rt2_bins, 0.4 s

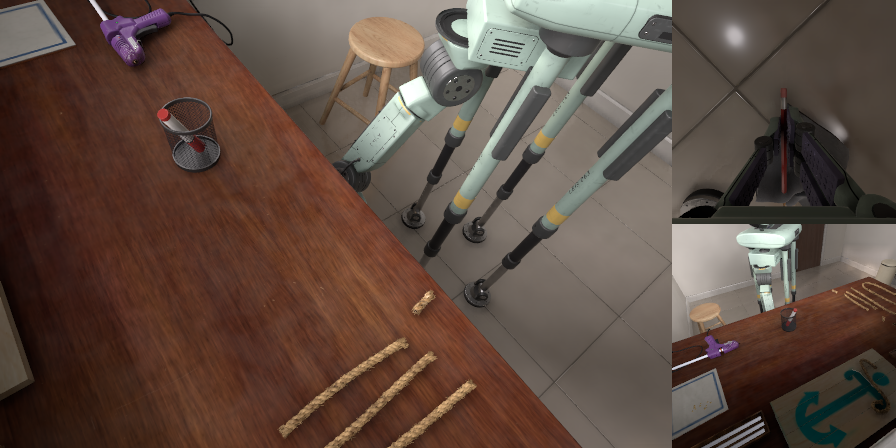R 245 364 50, 0 0 -100, 100 9 0, 6. Camera 409 791 1312, 0 -54 -84, -98 -16 10

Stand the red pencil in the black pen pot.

0 126 125 146 129 128 130 255
